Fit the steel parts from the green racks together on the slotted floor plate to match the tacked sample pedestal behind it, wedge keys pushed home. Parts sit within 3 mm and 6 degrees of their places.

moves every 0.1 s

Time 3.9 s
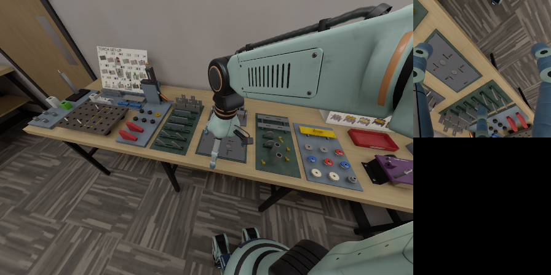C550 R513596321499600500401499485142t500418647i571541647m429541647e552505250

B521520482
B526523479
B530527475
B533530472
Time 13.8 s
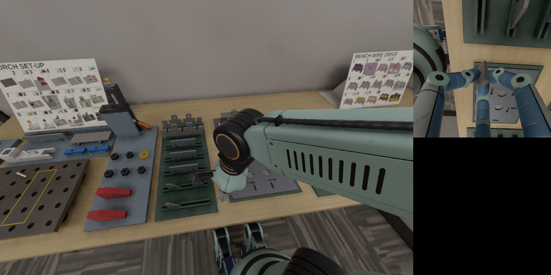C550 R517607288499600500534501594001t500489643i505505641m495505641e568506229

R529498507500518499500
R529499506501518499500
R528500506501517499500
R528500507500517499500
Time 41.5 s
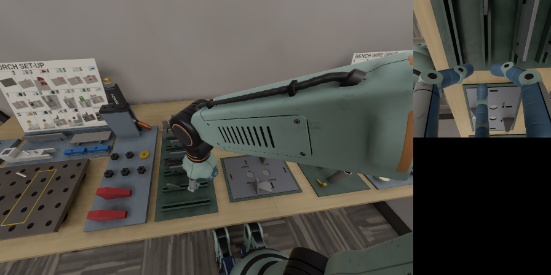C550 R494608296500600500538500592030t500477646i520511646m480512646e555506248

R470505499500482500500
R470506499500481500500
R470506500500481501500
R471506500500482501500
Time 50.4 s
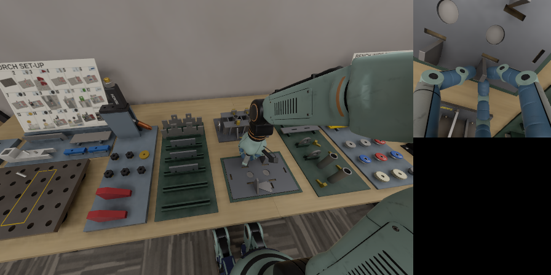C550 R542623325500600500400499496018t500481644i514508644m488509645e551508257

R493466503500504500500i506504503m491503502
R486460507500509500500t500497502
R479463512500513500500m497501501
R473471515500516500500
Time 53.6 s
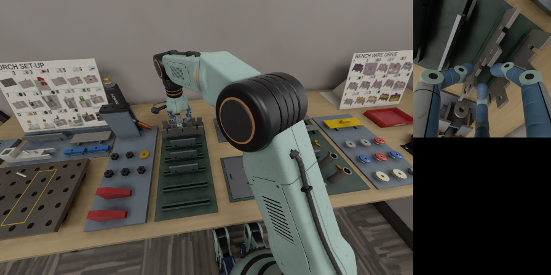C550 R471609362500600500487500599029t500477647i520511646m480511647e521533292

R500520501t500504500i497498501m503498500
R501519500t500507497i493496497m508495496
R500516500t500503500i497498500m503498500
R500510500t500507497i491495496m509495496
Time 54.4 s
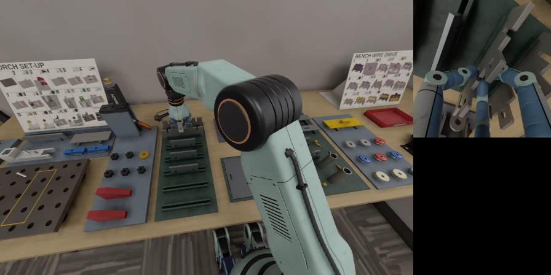C550 R471617362500600500486500599016t500482646i514508645m488507646e520534293

Rm500499502
Rm504498500
Rm504497500
Rm505497500
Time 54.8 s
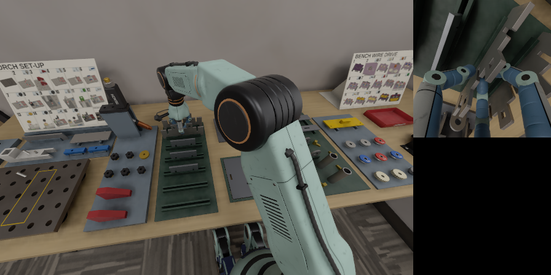C550 R471617362500600500486500599017t500481647i516509646m490506647e520534293

Rm505497500
Rm505496499
Rt500506498i492496497m508494495
Rt500518491i479488487m521487483
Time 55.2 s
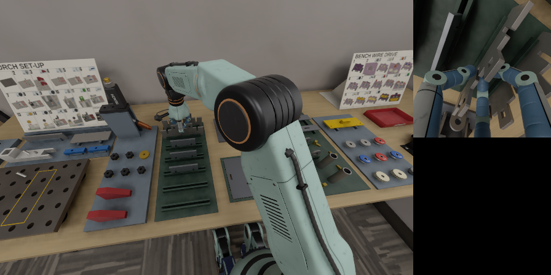C550 R471617362500600500486500599009t500484646i513508645m495504646e520534293

Rt500527485i469482476m530481471
Rt500524484i472484476m529481470
Rt500523485i473486478m527482472
hold
R499497500
R499487501
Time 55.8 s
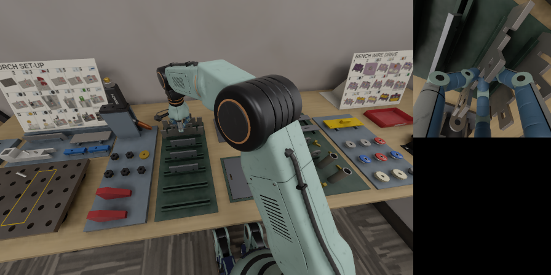C550 R471617362500600500486500599000t500488644i509504642m499502643e520535293

R502476500
R511469494
R521467487
R532471478
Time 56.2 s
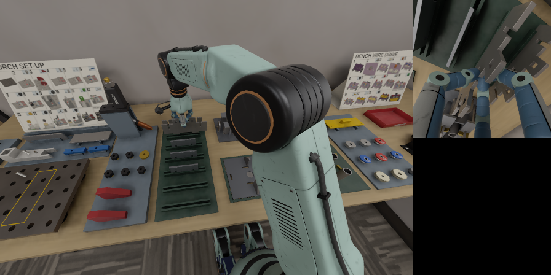C550 R477605358500600500486500599000t500488644i509504642m499502643e524529289

R540478473
R544485470
R545489470
R544492470
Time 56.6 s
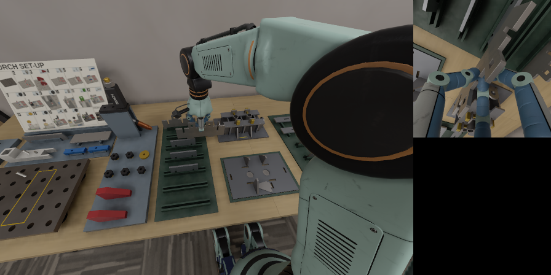C550 R496599345499600501486499599000t500488644i509504642m499502643e538516274

R544494470
R545496470
R546498469
R546500469
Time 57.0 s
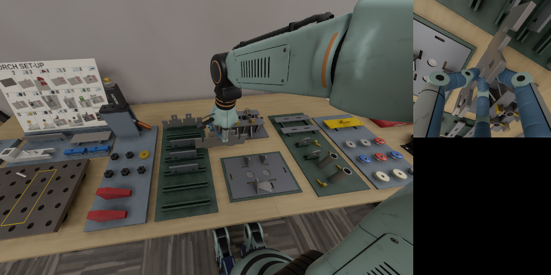C550 R516599332499600501486499599000t500488644i509504642m499502643e548508258

R545501470
R545503470
R545505471
R544508471
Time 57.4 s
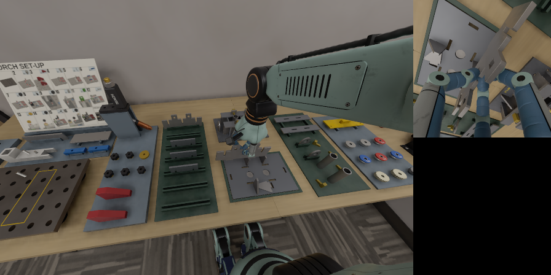C550 R536601319499600501486499599000t500488644i509504642m499502643e553505242

R543512471
R540517473
R536521477
R523521485
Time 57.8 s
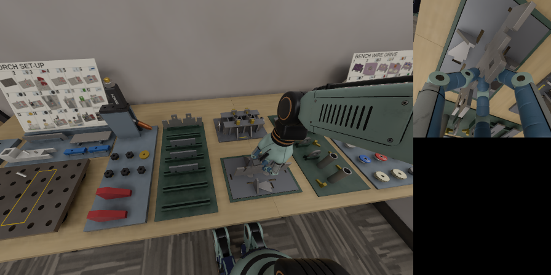C550 R552610308499600501486499599000t500488644i509504642m499502643e551504232

R511519493
R504511498
hold
hold
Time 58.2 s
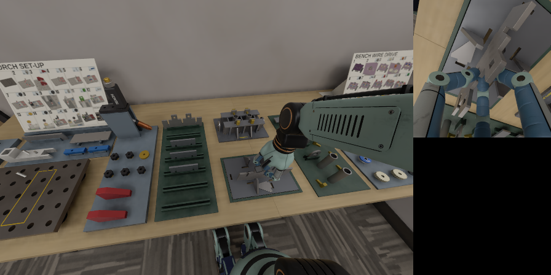C550 R554614307500600500486500599000t500488644i509504642m499502643e551504234

hold
R501500496
R503502493500499500500
R502502493
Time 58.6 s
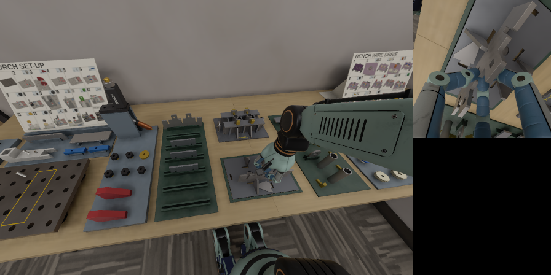C550 R555615305500600501485499599000t500488644i509504642m499502643e550504233

R501501496
R500501498
R500501499
R500501500
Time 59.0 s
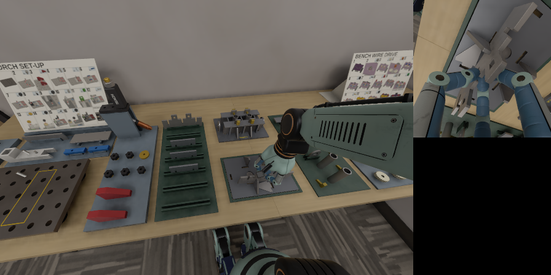C550 R555617304500600500485500599000t500488644i508504642m499502643e550504233

R500502500
R500502500
R500502500
R500503500t500522486
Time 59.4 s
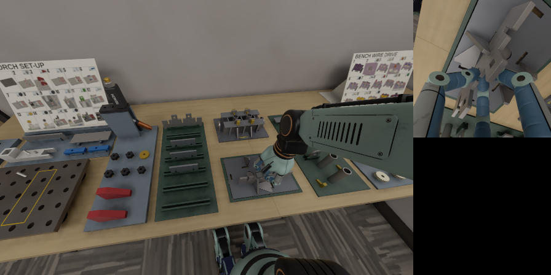C550 R555618305500600501485499599000t500488644i509504642m499502643e551504234

hold
hold
R501496500
R500490500
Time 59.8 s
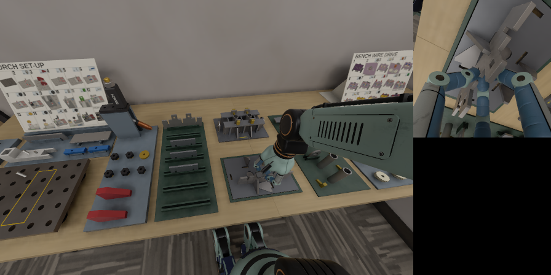C550 R555617305500600500485500599000t500488644i509504642m499502643e550504233

R499490500
hold
R500498500
hold
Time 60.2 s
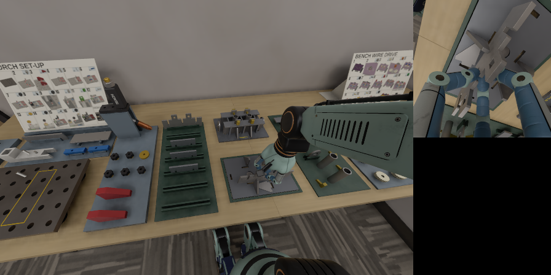C550 R555615305500600500485500599000t500488644i509504642m499502643e550504232

hold
R501499501
R502500501500499500500
R501500500
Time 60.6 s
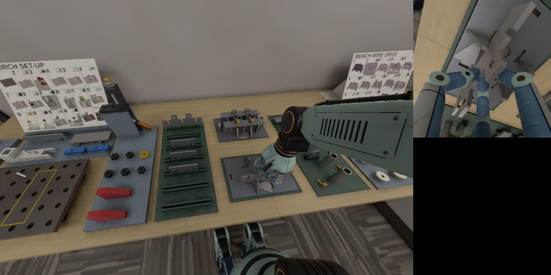C550 R555616305500600500484499599000t500488644i509504642m499502643e550504233

R500501498
R500501498
R500501500
R500501500
